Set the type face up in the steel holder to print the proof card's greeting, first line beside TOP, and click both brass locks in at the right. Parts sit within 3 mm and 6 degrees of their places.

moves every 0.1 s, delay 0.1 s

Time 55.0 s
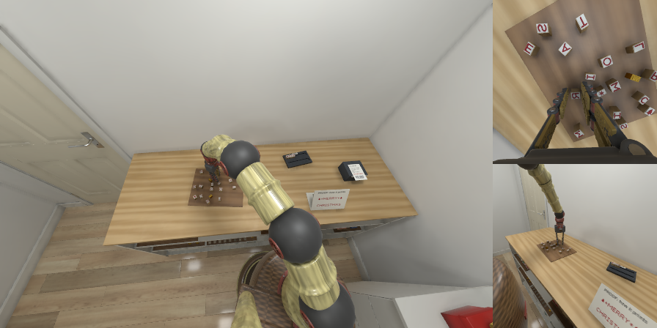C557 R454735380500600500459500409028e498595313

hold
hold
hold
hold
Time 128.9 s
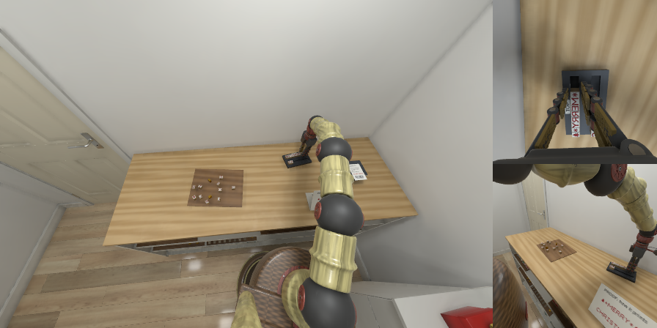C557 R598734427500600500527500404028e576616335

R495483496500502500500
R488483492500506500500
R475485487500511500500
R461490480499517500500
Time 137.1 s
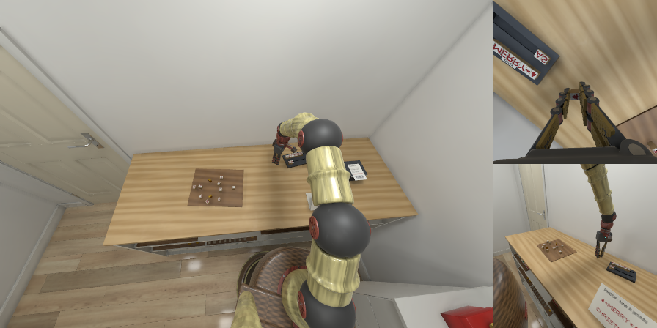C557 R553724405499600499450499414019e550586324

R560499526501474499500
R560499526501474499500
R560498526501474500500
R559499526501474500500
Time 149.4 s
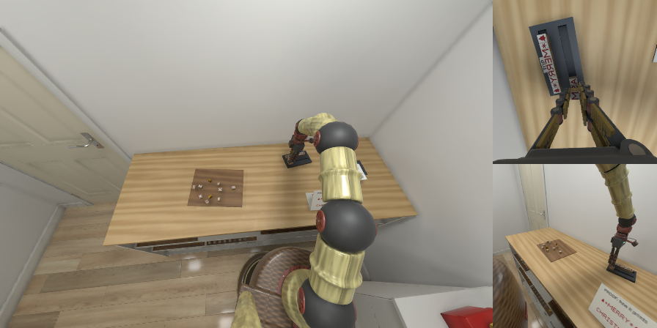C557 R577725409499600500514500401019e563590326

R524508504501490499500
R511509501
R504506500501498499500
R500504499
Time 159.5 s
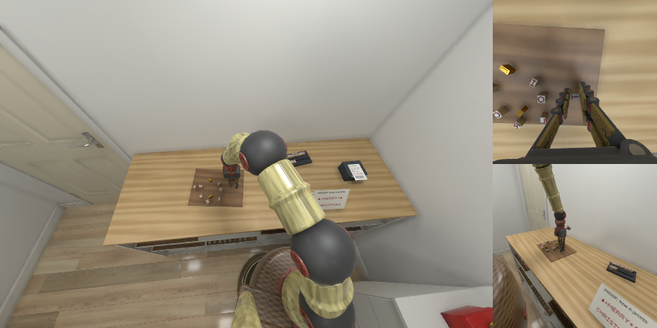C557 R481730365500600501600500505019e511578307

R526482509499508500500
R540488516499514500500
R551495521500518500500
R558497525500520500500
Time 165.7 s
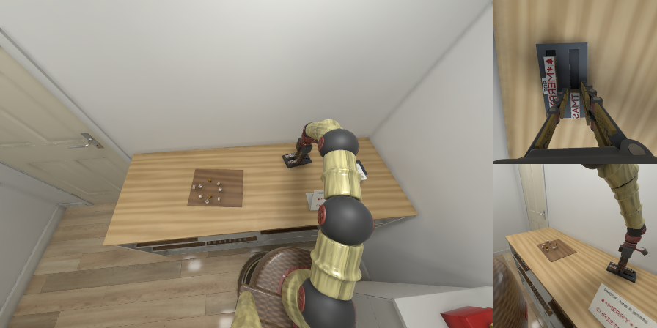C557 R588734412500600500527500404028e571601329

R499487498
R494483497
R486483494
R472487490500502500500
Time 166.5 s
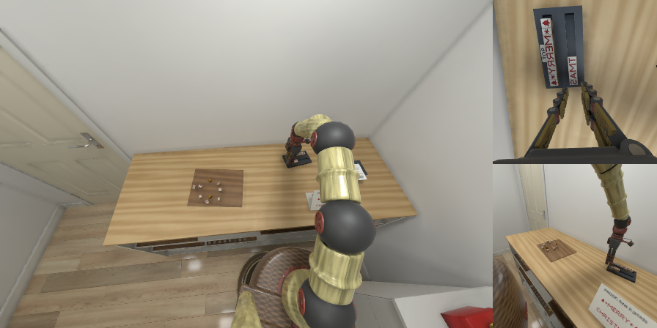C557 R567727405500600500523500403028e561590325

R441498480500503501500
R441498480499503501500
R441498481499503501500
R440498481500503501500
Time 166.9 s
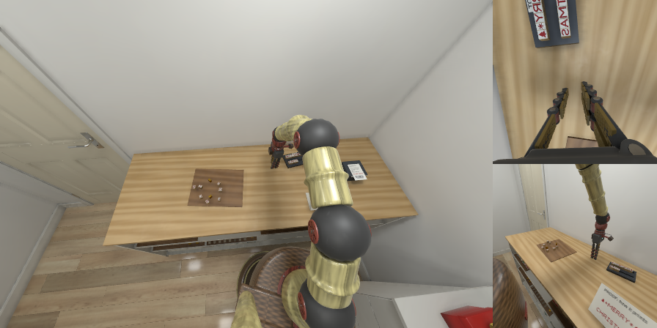C557 R541727398500600500519500402028e547584322

R440498480500503501500
R440498480500503501500
R441498480500503501500
R441498480499503501500
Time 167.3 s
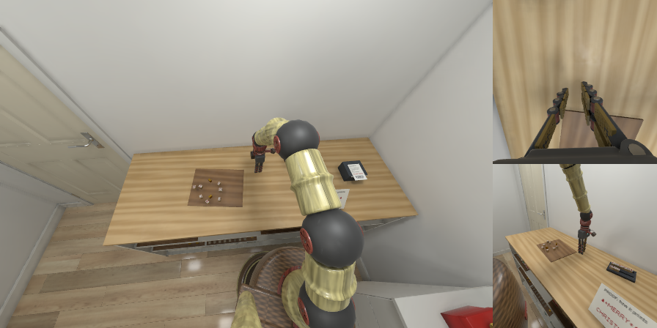C557 R515727390500600501514500401028e533582318

R441498481499503501500
R440498481500503501500
R440498480500503501500
R440498480500503501500
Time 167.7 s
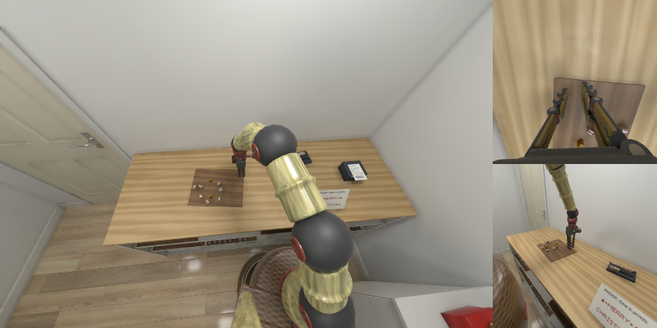C557 R489727382500600500510500400028e519581314

R441498481500503501500
R441498481500503501500
R440497481500503501500
R441498480500503501500
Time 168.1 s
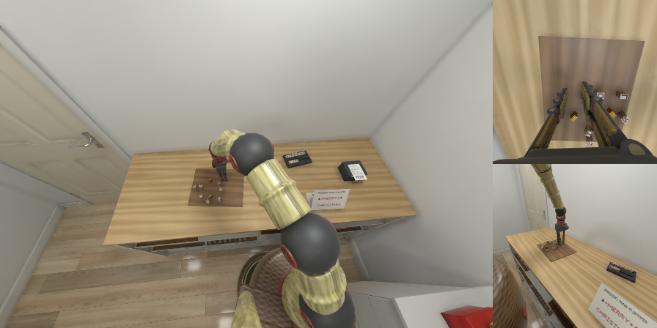C557 R463727374500600500505500400028e505584310

R441499481500503501500
R442499481500503501500
R443500482500503501500
R451500484500503501500
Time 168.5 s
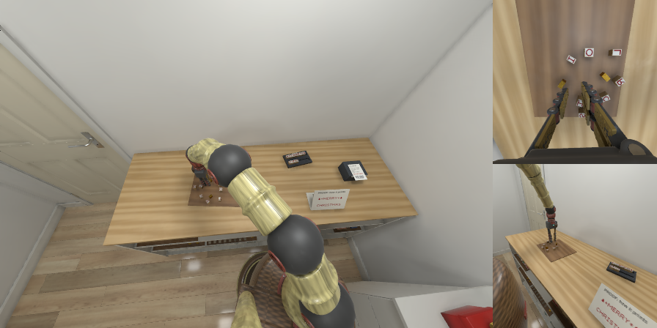C557 R438727366500600500500500400028e492589305

R461500487500502501500
R476499491500501501500
R489498495
R498498498
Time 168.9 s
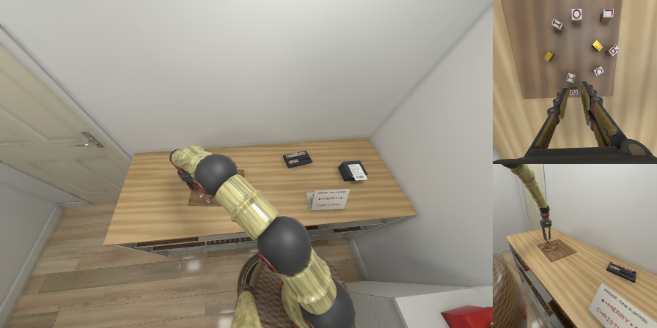C557 R423728362500600500498500400028e483594302

R500497499
hold
hold
hold
hold
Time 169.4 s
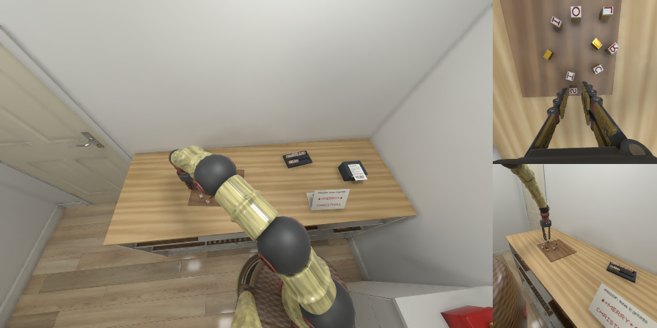C557 R422728362500600500498500400028e482595302

hold
hold
hold
R502498498
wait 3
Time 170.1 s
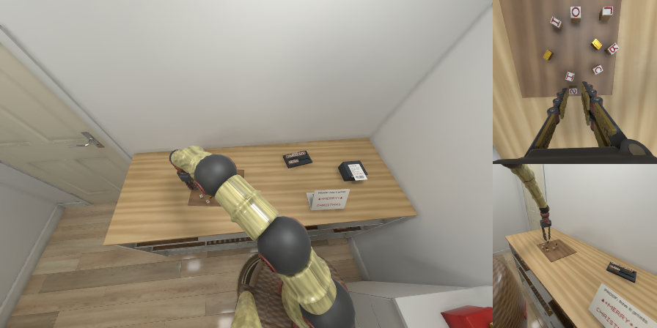C557 R423728362500600500498500400028e483594302

R501500501
R502504503500499500500
R502508502
R501510500
R501509498
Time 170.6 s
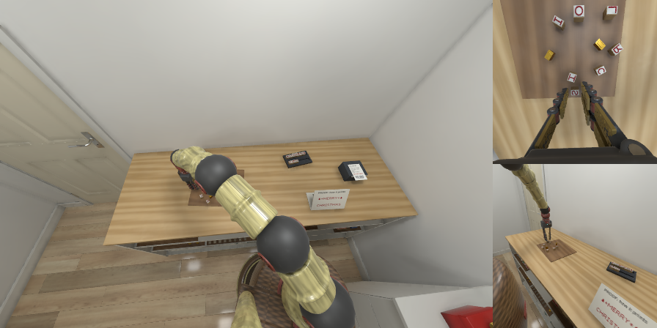C557 R423730363500600500498500400028e482597303

R501507498500500500485
R501504498
R501502499
hold
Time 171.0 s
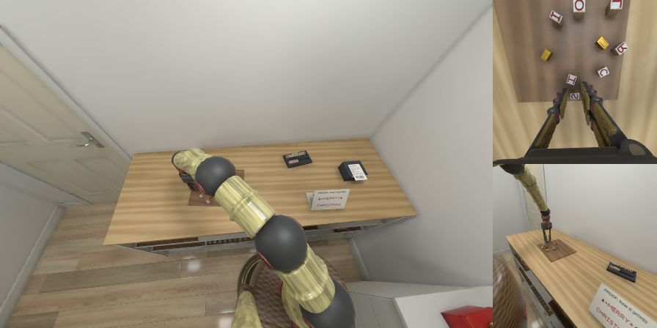C557 R423734363500600499498499400028e482599303

hold
hold
R500496499
R500493499501500500493
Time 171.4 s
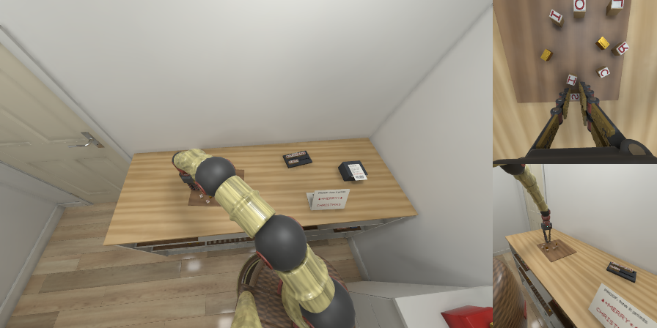C557 R423734363500600499498499400019e482600304

R501486499
R503480499500500500504
R510477501
R520479504500499500500
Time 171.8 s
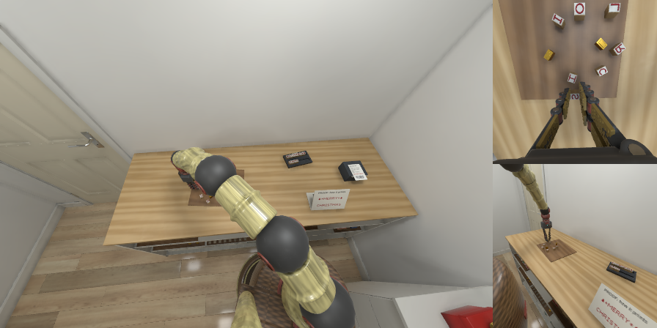C557 R423730363500600500498500400019e483596303

R535485508500498500500
R548491512499498500500
R559495516499498500500
R564497518500497499500
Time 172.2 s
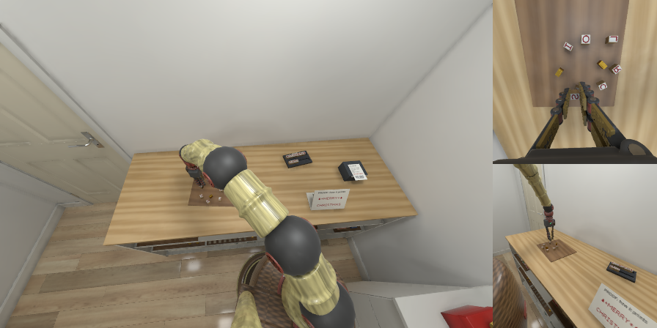C557 R437724367499600500501500400019e491588304

R565498518501497499500
R565498518500497499500
R566498518500497499500
R566498518500497499500
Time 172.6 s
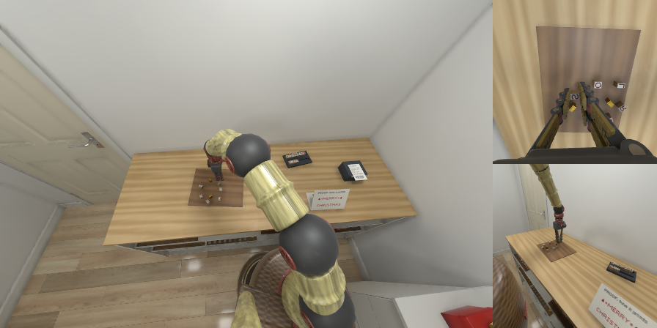C557 R464724375499600500505500400019e505582309

R566498517501496499500
R566498518501496499500
R566498518500497499500
R565498519500497500500
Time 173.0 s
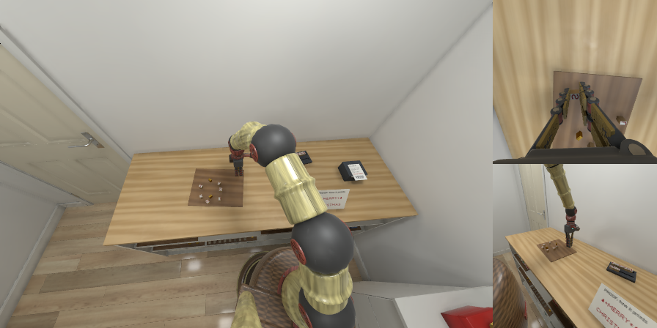C557 R492724383499600500510500401019e520580313

R565499519500497499500
R566498518501497499500
R566498518501497499500
R566497518501497499500
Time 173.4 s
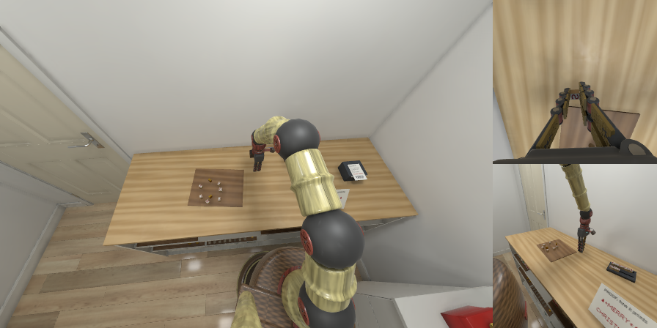C557 R520724391499600499515500401019e535580318

R566498518500497499500
R565498519500497499500
R565499519501497499500
R565499518501497499500
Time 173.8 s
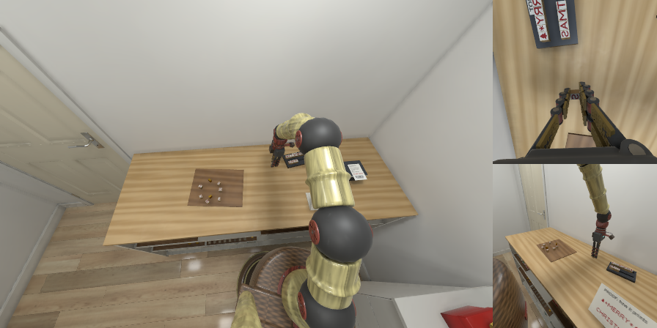C557 R548724400499600499519499402019e550583322

R565498518501497500500
R565498518500497500500
R561500517500497499500
R553504514501497499500
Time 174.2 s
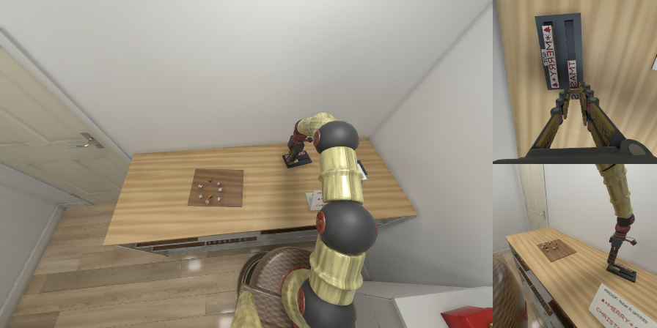C557 R576724408499600499524500403019e564590326

R539507510
R525508506501499499500
R511508502
R503507500
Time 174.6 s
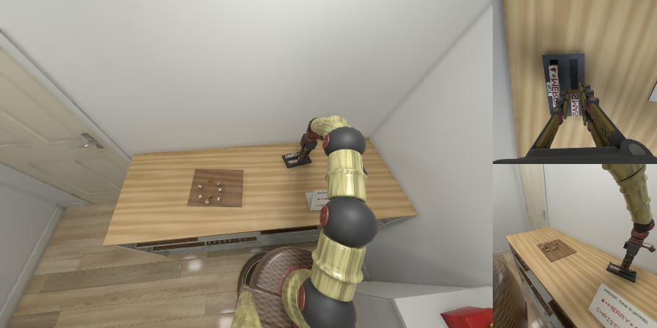C557 R593727413499600500527500404019e573598328

R500503499
R500501499
hold
R500499498
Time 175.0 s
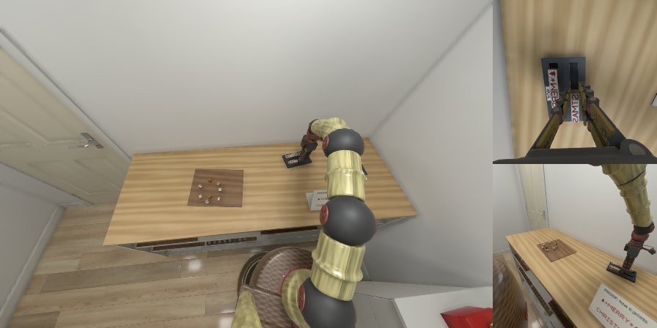C557 R595730413500600500527500404019e574600329

hold
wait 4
R500499499
hold
hold
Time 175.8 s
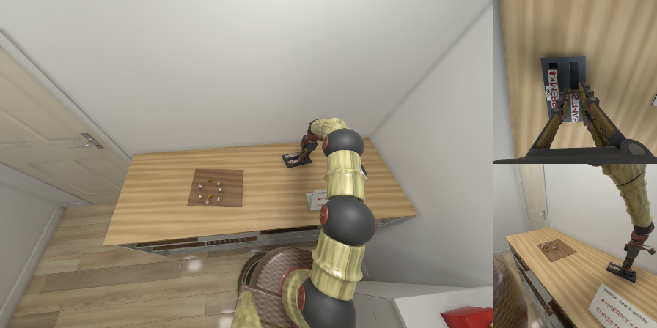C557 R594730413500600500527500404019e574600329

R500498498
hold
hold
R500500498502500501500
R500503497504500501500
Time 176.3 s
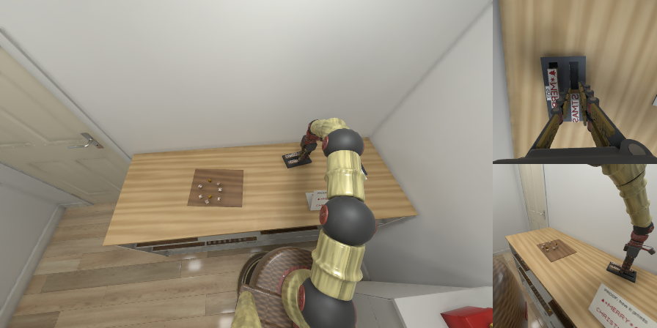C557 R594730413500600500527500404019e574600329

R501504497505500502500
R501503497506499502500
R501503497504498501500
R501503497502498500500
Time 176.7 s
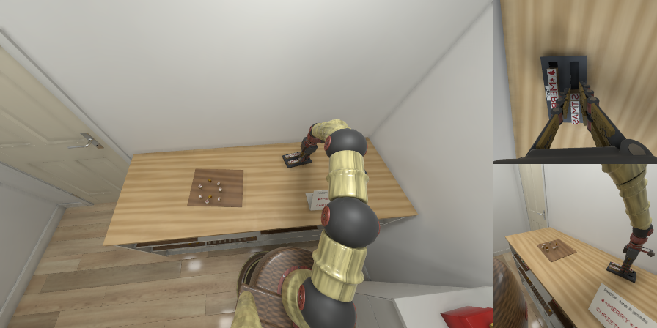C557 R594732413498600507528507404019e575598327

R500502498500498500500
hold
R498500497500499500500
R496499496500499500500
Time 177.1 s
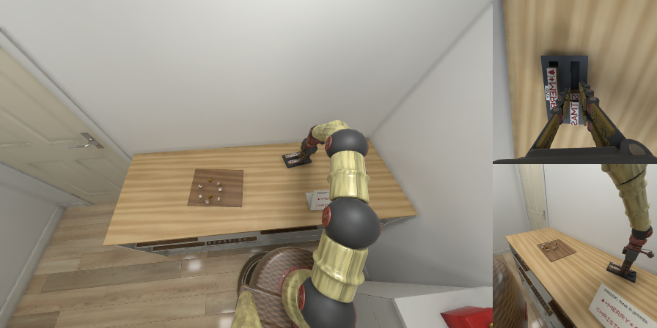C557 R594733413497600508530509405019e575598327

R494499496499500500500
R494499496497501500500
R495501498494502499500
R497502499493502498500
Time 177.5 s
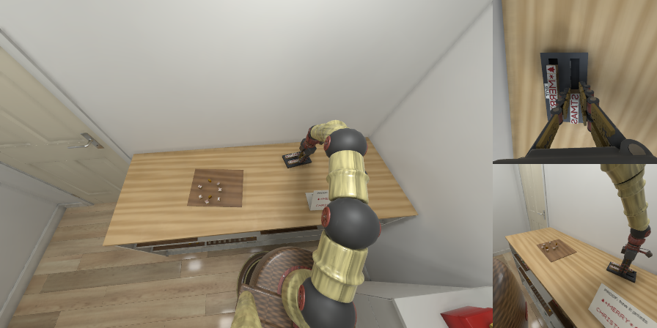C557 R592734412498600507529507405019e574598327

R499502499495501498500
hold
hold
R501498498
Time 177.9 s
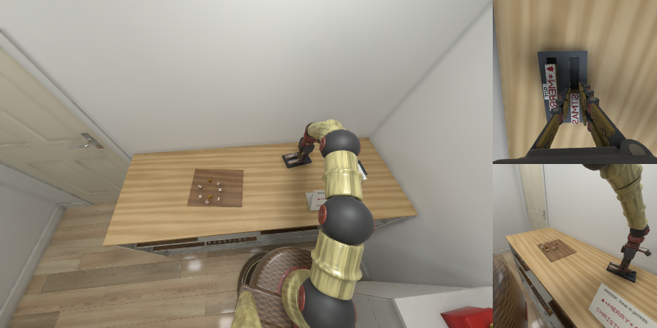C557 R591734413500600500528500404019e572601329

hold
hold
R500498498
R500498498500500500514
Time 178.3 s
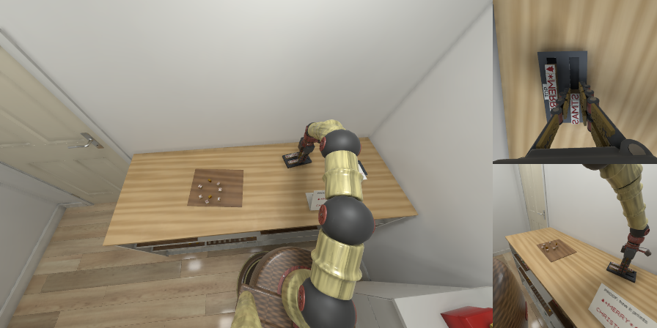C557 R592734413500600500528500404019e573601329

R500498498500500500509
hold
hold
hold
hold
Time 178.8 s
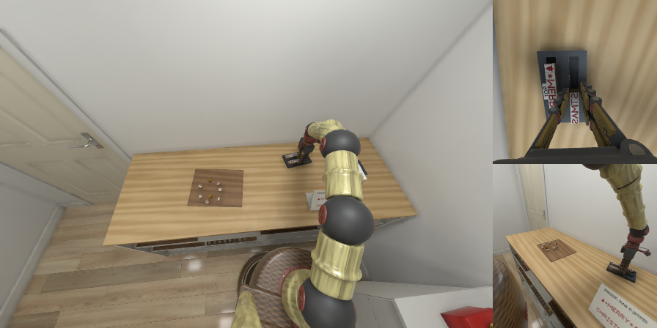C557 R591734412500600500528500404028e572601329

hold
R500498499
R499497499
R499492498
R499487498500501501500
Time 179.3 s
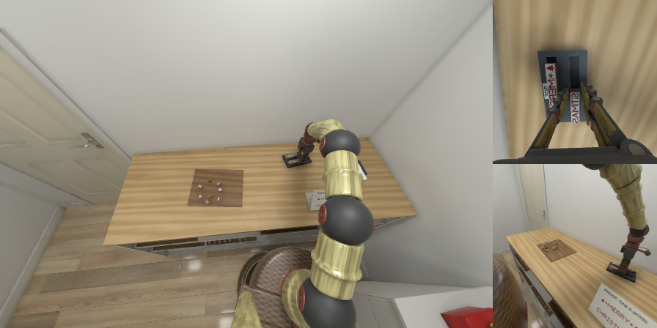C557 R591734412500600500528500404028e572601329

R493484496500502501500
R485484494500503500500
R470487489500505500500
R456491484500507500500
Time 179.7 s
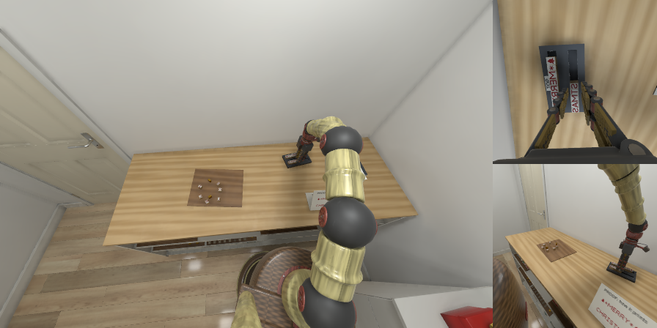C557 R586728411500600500524501403028e570596328

R445496480499509500500
R439497479500511500500
R436498478500512500500
R436498477499511501500
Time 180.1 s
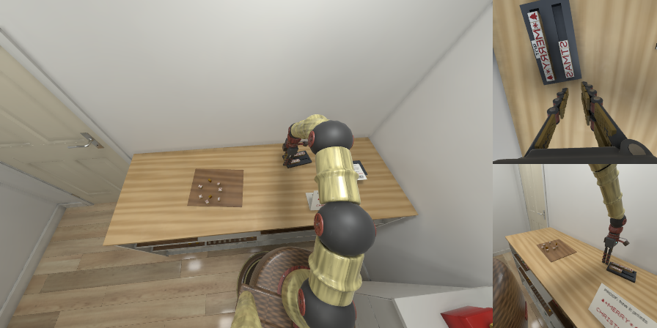C557 R562727403500600501510501400028e558588324

R437498477499511501500
R437498478500511501500
R437498477500511501500
R437498478500512501500
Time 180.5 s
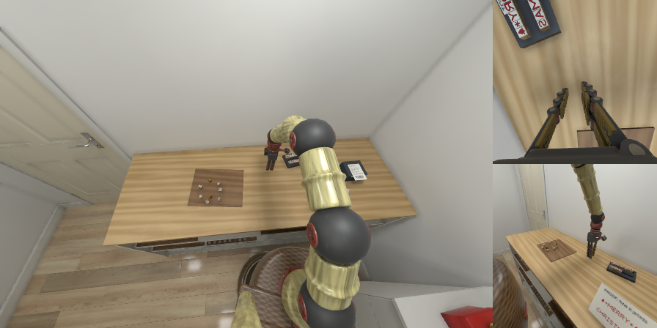C557 R534727394500600501493501400028e543582320

R436498477499512501500
R436498478499511501500
R436498478500511501500
R437498478500511501500
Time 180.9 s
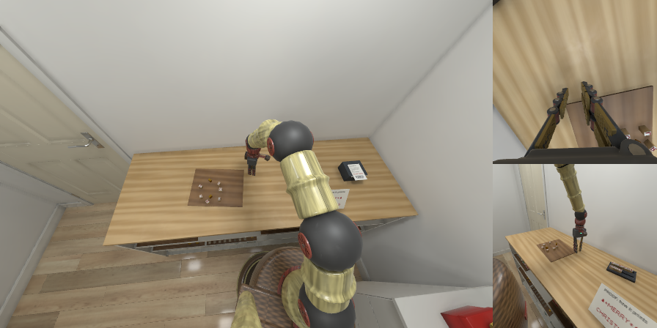C557 R507727385500600500476500403028e528580316

R437498478500511501500
R436499478500511501500
R437500478499511501500
R439500479499511501500
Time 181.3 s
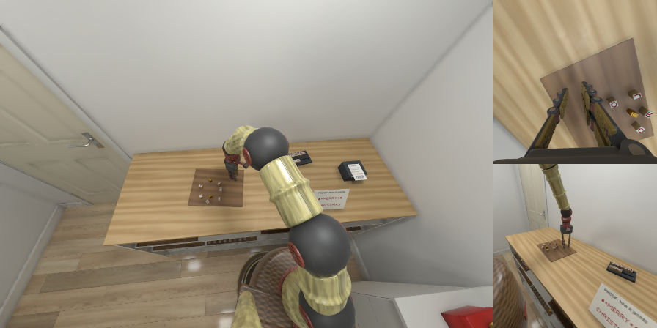C557 R479727376501600501459501409028e513581311

R448500482500509501500
R459500485500507501500
R474498491500505501500
R487498495
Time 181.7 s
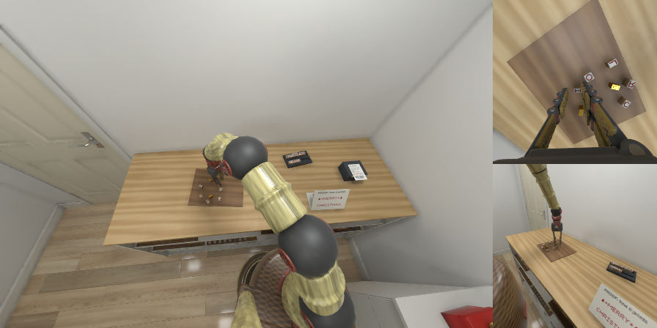C557 R459728369501600500448500415028e502584307

R497499497500501501500
R500498499
hold
R500498499
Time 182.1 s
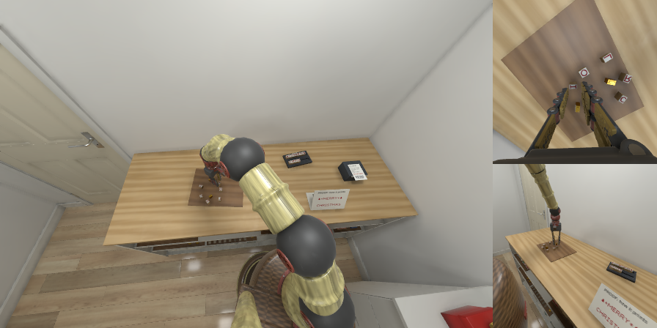C557 R456728369500600500447500415028e499584306

hold
hold
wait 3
R502498499
hold
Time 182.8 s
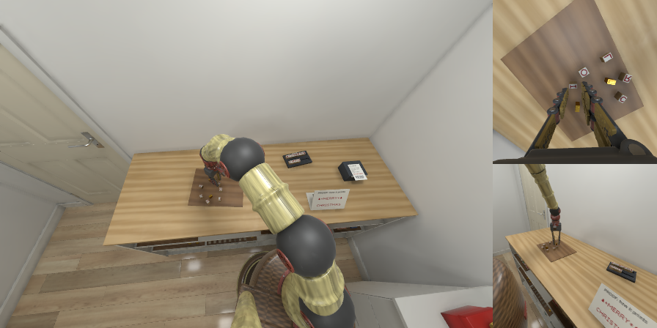C557 R456728369500600500447500415028e499584307

hold
hold
R501500500
R502503502
R502507502
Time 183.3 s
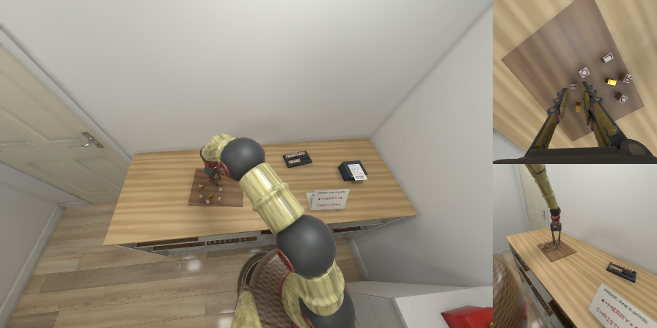C557 R456728369500600500447500415028e500584307

R501510500
R501510498
R501508498500500500485
R501504499
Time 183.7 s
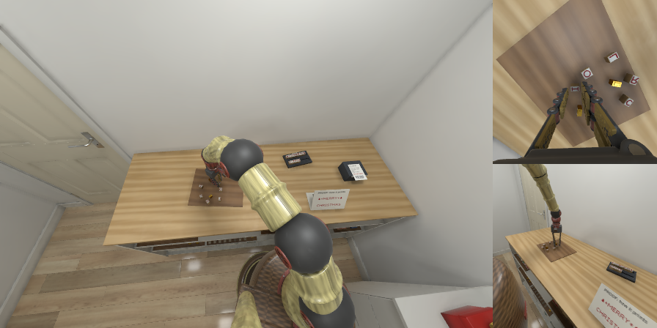C557 R457733370500600500447500415028e499588308

R501502499
hold
hold
hold
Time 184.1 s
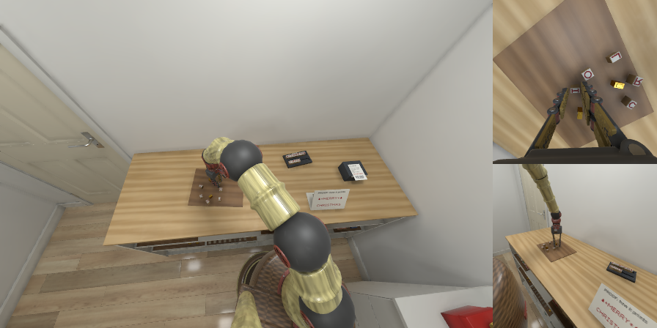C557 R457735370500600500447500415027e499589309

hold
hold
R501498499500500500493
hold
R501498499500500500504
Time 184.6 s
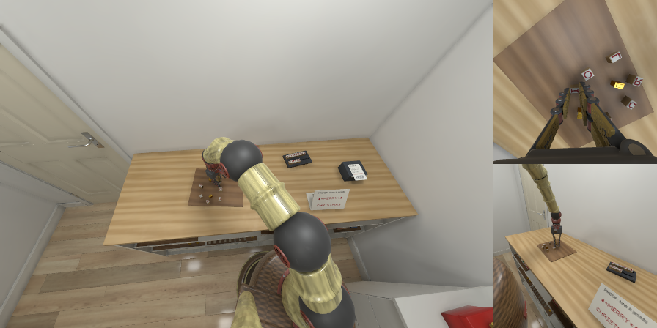C557 R457735370500600500447500415019e499589309

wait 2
R500496498
R501493498
R501487499
R503481499500501500500
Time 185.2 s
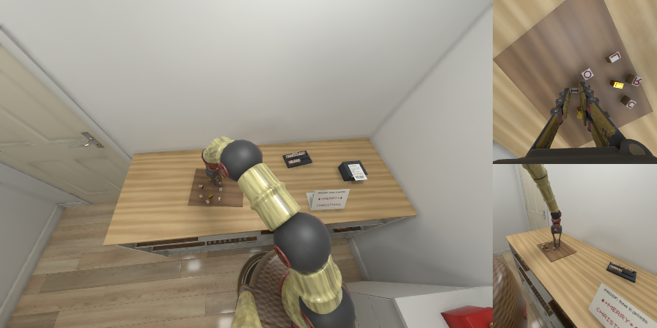C557 R457734370500600500447500415019e499589309

R509478502500504500500
R519479504500508500500
R534485510500515500500
R547491514500522500500
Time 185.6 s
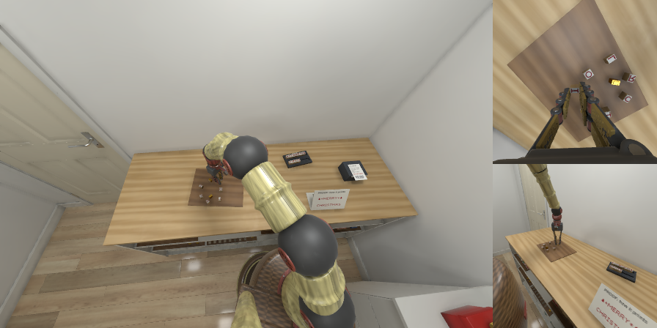C557 R461726371500600500442500419019e503583307

R557496517500527500500
R563498518500529500500
R564498519500530499500
R564498519500530499500
